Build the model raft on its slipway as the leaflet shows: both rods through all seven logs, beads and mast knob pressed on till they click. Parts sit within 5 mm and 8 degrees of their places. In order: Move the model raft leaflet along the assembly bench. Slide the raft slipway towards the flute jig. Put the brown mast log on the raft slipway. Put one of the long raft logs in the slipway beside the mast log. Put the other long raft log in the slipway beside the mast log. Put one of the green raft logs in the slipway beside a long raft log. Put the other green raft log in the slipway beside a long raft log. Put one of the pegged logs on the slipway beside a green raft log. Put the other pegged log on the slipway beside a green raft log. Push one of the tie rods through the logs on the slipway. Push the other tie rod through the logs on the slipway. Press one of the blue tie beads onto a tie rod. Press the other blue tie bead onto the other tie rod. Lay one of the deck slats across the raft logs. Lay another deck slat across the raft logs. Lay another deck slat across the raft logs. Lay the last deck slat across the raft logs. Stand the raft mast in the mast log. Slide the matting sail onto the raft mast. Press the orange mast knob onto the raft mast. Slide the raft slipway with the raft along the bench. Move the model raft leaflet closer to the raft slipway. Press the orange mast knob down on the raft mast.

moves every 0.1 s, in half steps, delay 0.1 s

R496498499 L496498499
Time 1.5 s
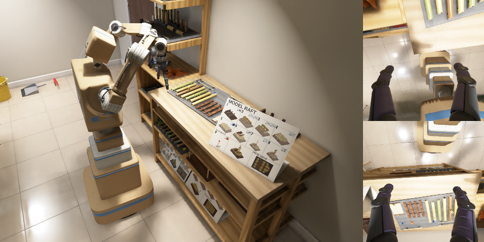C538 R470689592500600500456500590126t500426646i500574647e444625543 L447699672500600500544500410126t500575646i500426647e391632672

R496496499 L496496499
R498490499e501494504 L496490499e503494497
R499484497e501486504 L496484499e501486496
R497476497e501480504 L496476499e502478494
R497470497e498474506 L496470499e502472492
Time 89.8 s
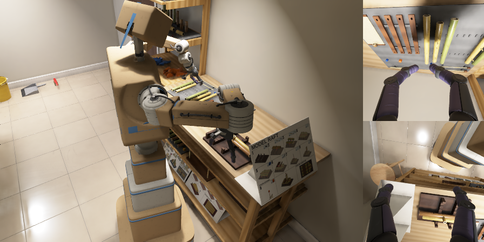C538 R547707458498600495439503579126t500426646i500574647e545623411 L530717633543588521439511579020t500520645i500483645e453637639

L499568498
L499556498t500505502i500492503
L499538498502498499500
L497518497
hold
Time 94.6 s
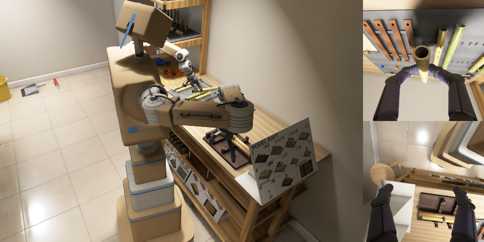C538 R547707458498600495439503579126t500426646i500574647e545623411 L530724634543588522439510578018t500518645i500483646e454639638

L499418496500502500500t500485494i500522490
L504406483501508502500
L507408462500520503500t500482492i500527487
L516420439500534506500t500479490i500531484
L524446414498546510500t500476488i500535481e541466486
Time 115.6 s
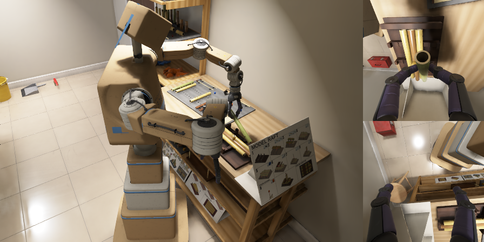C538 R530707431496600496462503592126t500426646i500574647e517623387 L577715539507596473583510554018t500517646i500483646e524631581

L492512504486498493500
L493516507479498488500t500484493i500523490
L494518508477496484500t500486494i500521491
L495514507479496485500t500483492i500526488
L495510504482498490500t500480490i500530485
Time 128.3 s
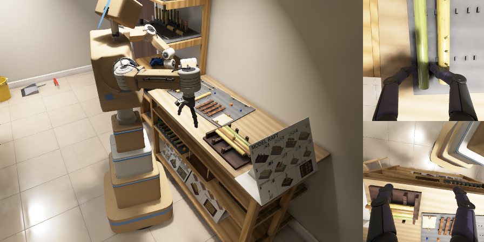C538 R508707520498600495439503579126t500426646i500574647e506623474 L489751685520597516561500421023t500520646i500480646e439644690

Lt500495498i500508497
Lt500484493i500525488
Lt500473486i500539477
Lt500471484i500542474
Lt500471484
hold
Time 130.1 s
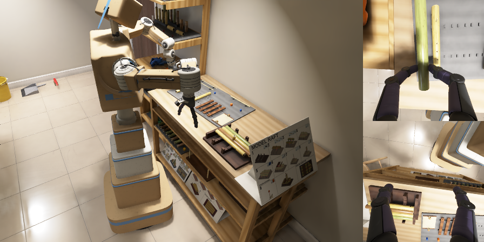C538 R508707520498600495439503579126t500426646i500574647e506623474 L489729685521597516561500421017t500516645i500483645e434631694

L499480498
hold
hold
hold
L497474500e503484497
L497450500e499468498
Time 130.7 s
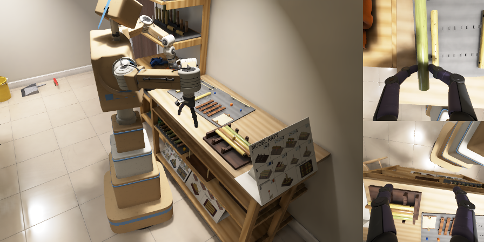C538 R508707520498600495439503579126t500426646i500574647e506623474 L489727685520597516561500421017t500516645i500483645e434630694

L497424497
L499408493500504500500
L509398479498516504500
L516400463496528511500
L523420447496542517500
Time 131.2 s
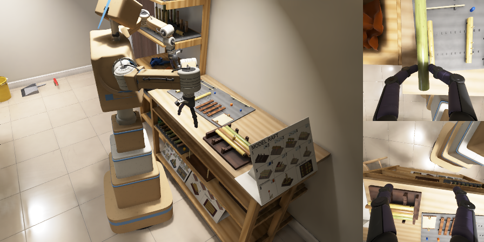C538 R508707520498600495439503579126t500426646i500574647e506623474 L490708683521597514557500418017t500516645i500483645e431619694

L529438436494552518500
L531452434494554518500
L526462438494550515500e552462443
L521470451495540512500e541462447
L511478467496526508500
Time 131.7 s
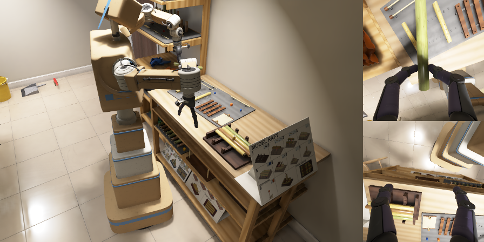C538 R508707520498600495439503579126t500426646i500574647e506623474 L497692667510599503516501401017t500516645i500483645e441608683

L506486482498514504500
hold
hold
hold
hold
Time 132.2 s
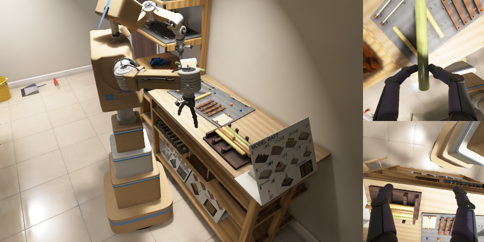C538 R508707520498600495439503579126t500426646i500574647e506623474 L499690663506600501504500400017t500516645i500483645e445605678

hold
L496498501
hold
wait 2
B500500497
B499499487
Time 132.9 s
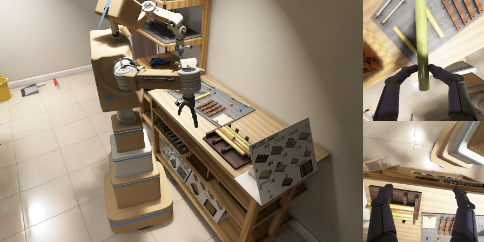C538 R508707520498600495439503579126t500426646i500574647e506623474 L499690663506600501503500400017t500516645i500483645e445605678

B499496473
B498494458
B497493447
B497491436
B497490430
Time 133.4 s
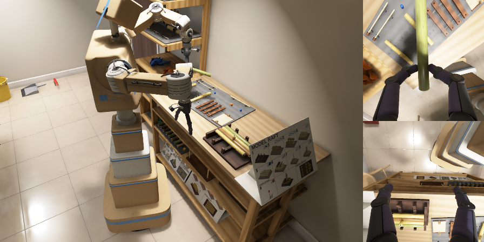C538 R500707504497600495451503587126t500426646i500574647e495623461 L512690647506600500489500401017t500516645i500483645e458605671

B496490426
B496490425
B496490428
B497491436
B497493446
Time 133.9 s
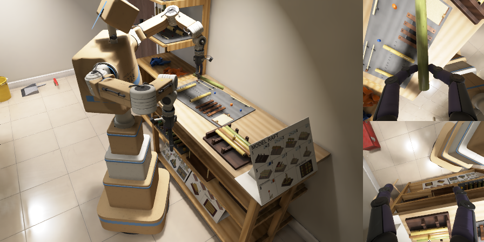C538 R481707477496600496475502597126t500426646i500574647e464623437 L530690612505600498464501407017t500516645i500483645e484605649

B498494456
B499496470
B499498485
B500500491
B503501484
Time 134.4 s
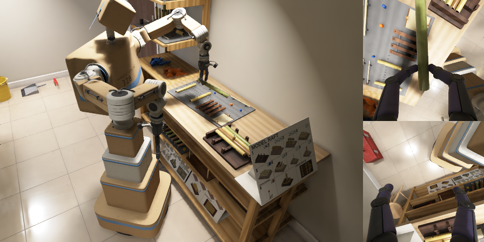C538 R470707467495600497487502599126t500426646i500574647e446623428 L535690595505600498453501412017t500516645i500483645e496605635

B506503470
B508504457
B510505445
B512506435
B513507430
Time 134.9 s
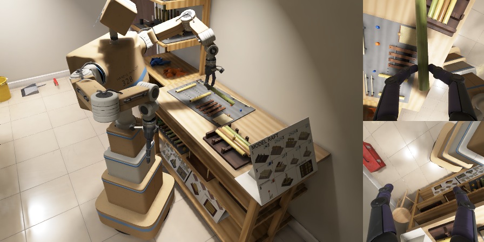C538 R461707460495600497502503600126t500426646i500574647e433623425 L544690577505600497440500420017t500516645i500483645e509605624

B514507425
B513506427
B512506432
B512506437
B510505446
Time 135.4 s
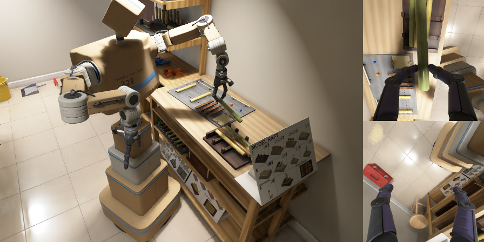C538 R441707450495600499530503595126t500426646i500574647e402623425 L554690538504600496420500440017t500516645i500483645e535605592

L498498502 B507504459
B505502473
B502501488
hold
hold
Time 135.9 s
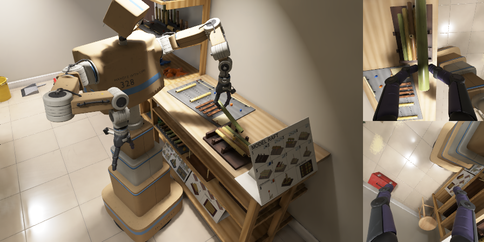C538 R434707448494600500538503592126t500426646i500574647e393623427 L554690526503600495415501448017t500516645i500483645e541605581

hold
hold
hold
hold
hold
L498514502
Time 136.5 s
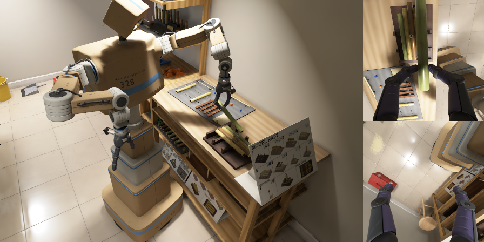C538 R434707448494600500538503592126t500426646i500574647e394623427 L555690526503600495415500447017t500516645i500483645e541605581

L499536504
L499558504
L499570504
L499572506
L499568506
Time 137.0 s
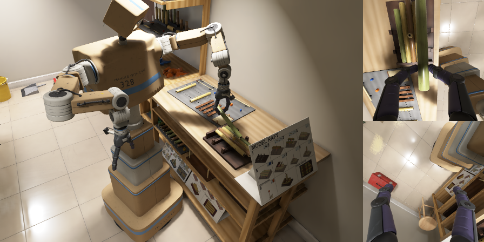C538 R434707448494600499538503592126t500426646i500574647e394623427 L555702527503600496415500447017t500516645i500483645e543611580

L499554504
L498536502
L496518503
hold
hold
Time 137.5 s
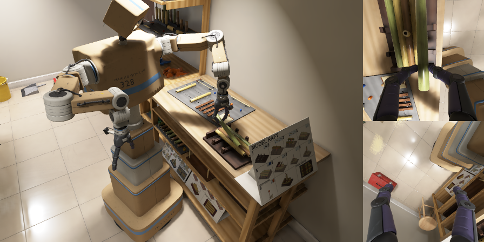C538 R434707448494600499538503592126t500426646i500574647e394623427 L555715527503600496415500447017t500516645i500483645e544619579

hold
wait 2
L498496500
hold
L498496500
hold
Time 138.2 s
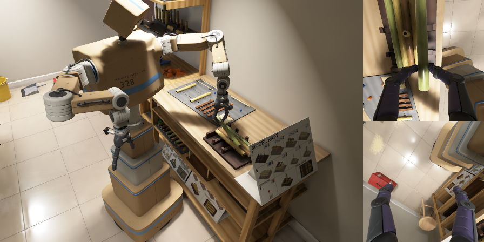C538 R434707448494600499538503592126t500426646i500574647e394623427 L555715527503600495415500447017t500516645i500483645e544619579

hold
L498520502491498494500
L498542502482498489500
L498554502477498488500
L499556504479498488500
L498550502486500490500
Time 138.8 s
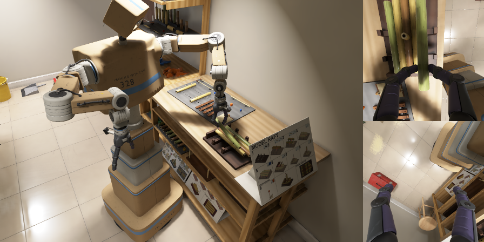C538 R434707448494600500538503592126t500426646i500574647e394623427 L555722527510598485416500446017t500516645i500483645e547624584

L498546502491500496500
L498540500
L496534501
L496524503
L498514502
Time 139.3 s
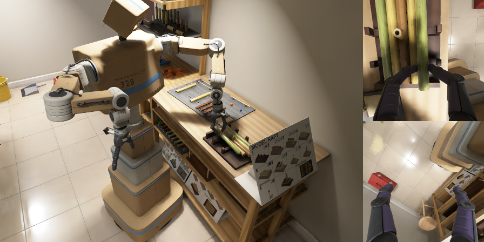C538 R435707448494600499538503592126t500426646i500574647e394623427 L555736527513597479416499446017t500516645i500483645e548634585

L498506500
L498500500
hold
hold
Lt500478489i500533483
Lt500492497i500512496
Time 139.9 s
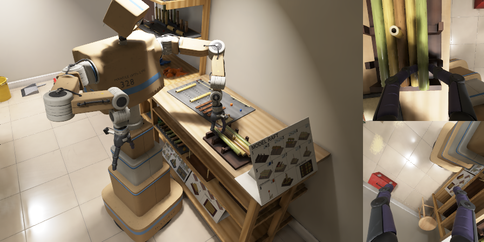C538 R434707448494600499538503592126t500426646i500574647e394623427 L555737527513597478416499446017t500516645i500483645e547635585

Lt500501500i500499500
Lt500503500i500497500
Lt500503500
hold
Li500499500
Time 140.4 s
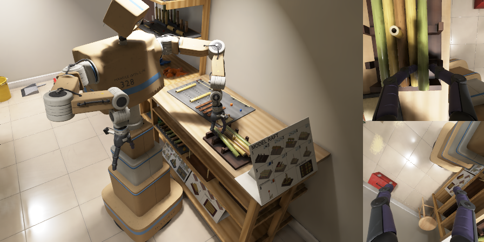C538 R434707448494600499538503592126t500426646i500574647e394623427 L555737527513597478416499446024t500520645i500480646e547635585

Lt500502500i500498500
Lt500502501
Lt500503501i500498501
hold
hold
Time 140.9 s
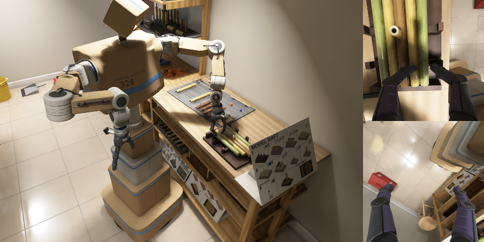C538 R434707448494600499538503592126t500426646i500574647e394623427 L555737527513597478416499446028t500523646i500478646e547635585

L498496502i500498500
L498484502502500500500
L498472502e501494504
L498462500
L499456504
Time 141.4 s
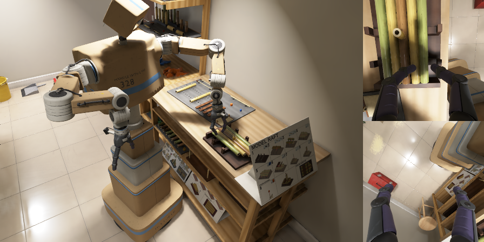C538 R435707448494600499538503592126t500426646i500574647e394623427 L555733527513597479416500446031t500524646i500476646e548633587

L507454517500488498500
L516460534500472500500
L526484552500456500500
L535506567500444500500
L540518572500440500500
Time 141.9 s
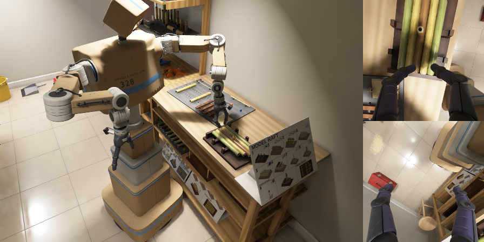C538 R434707448494600500538503592126t500426646i500574647e394623427 L561727537520597484436500423031t500524646i500476646e549630595

L540518572500440500500
L537518568502442498500
L532516563502446498500
L525510548500460500500
L516506534500472500500
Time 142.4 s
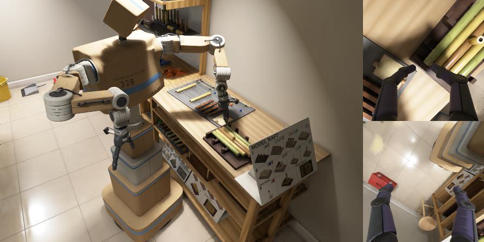C538 R435707448494600499538503592126t500426646i500574647e394623427 L571731553525597494478500403031t500524646i500476646e549633602

L507502517500484498500
L501498506
hold
hold
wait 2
B500500502
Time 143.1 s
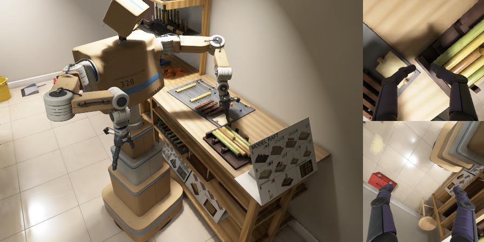C538 R435707448494600499538503592126t500426646i500574647e394623427 L573732557526596497487500401031t500524646i500476646e549634604

B501498510
B502497522
B502495533
B503494544
B504492554
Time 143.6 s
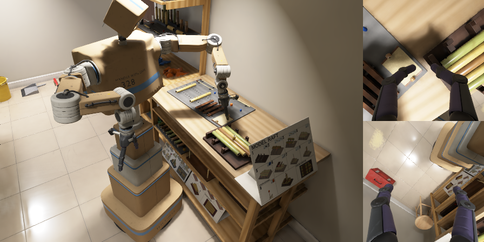C538 R444707448494600499529503596126t500426646i500574647e405623422 L571732569526596499497500400031t500524646i500476646e543634613

B504491562
B504490569
B505490573
B506489578
B506489578
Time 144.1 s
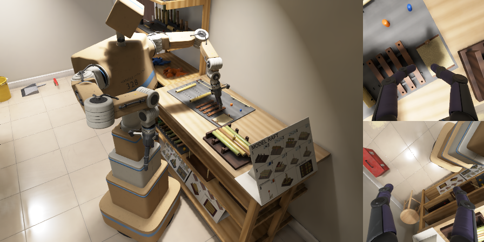C538 R466707450495600498507503600126t500426646i500574647e431623417 L562732596526596505519500402031t500524646i500476646e527634632

B506488581
B505489577
B505490574
B505491568
B504491562
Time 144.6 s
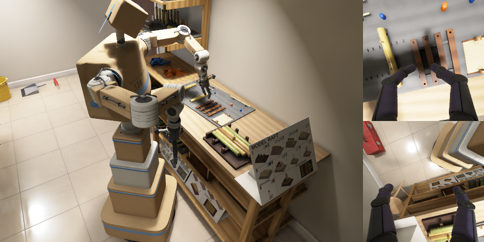C538 R492707460496600496478503598126t500426646i500574647e467623418 L543732628523596512547500412031t500524646i500476646e499634651

B503492552
B503494543
B502495533
B501497520
B501499510
